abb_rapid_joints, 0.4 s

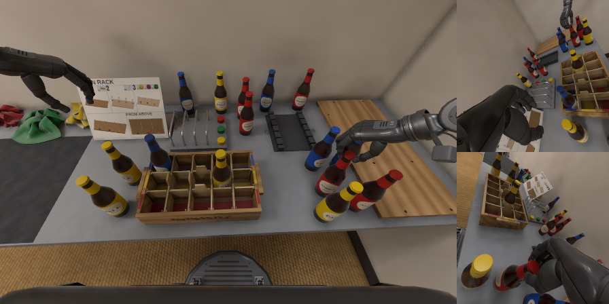R joints 80 89 -81 114 109 -57 -35, 373 -344 1014, 0 0 -100, 58 82 0, 20, tips 15 31 123, 21 66 125, 3 65 125, -13 61 122, -28 63 109. L joints 93 77 -72 91 118 -77 -39, 442 379 1145, 5 -7 -100, -57 82 -9, 40, tips 15 -19 125, 21 -74 125, 4 -74 126, -13 -75 122, -28 -76 110. Torso joints 338. Base. Head 0 52. Camera 73 -1 1422, 61 0 -79, 0 -100 0
T_ROB_R: MoveAbsJ [80.2,88.5,-80.8,114.3,109.2,-57.0,-35.2], vmax, fine, tool0;
T_ROB_R: g_MoveTo 19.7;
T_ROB_R: Set_thumb [15.5,30.7,123.5];
T_ROB_R: Set_index [20.8,66.0,125.3];
T_ROB_R: Set_middle [3.5,64.9,125.0];
T_ROB_R: Set_ring [-12.6,61.2,121.9];
T_ROB_R: Set_little [-27.8,63.4,108.8];
T_ROB_L: MoveAbsJ [92.6,77.2,-71.9,91.2,117.7,-77.2,-39.3], vmax, fine, tool0;
T_ROB_L: g_MoveTo 40.0;
T_ROB_L: Set_thumb [15.2,-19.2,124.5];
T_ROB_L: Set_index [21.2,-74.4,125.5];
T_ROB_L: Set_middle [4.0,-74.0,125.6];
T_ROB_L: Set_ring [-12.6,-74.5,121.6];
T_ROB_L: Set_little [-27.8,-76.2,109.5];
Set_torso [337.6];
Set_base [0.0,0.0,0.0];
Set_head [0.0,51.5];

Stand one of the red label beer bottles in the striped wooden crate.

T_ROB_R: MoveAbsJ [85.2,87.6,-74.3,113.5,111.8,-66.8,-30.9], vmax, fine, tool0;
T_ROB_R: g_MoveTo 4.4;
T_ROB_R: Set_thumb [16.6,44.8,119.6];
T_ROB_R: Set_index [20.2,56.6,122.2];
T_ROB_R: Set_middle [4.6,58.7,123.0];
T_ROB_R: Set_ring [-12.6,59.2,121.9];
T_ROB_R: Set_little [-27.8,61.4,108.8];
T_ROB_L: g_MoveTo 40.2;
T_ROB_L: Set_thumb [15.5,-19.6,124.5];
T_ROB_L: Set_middle [4.0,-74.0,125.5];
T_ROB_L: Set_ring [-12.6,-74.6,121.6];
T_ROB_L: Set_little [-27.8,-75.6,109.5];
Set_head [-0.1,51.6];
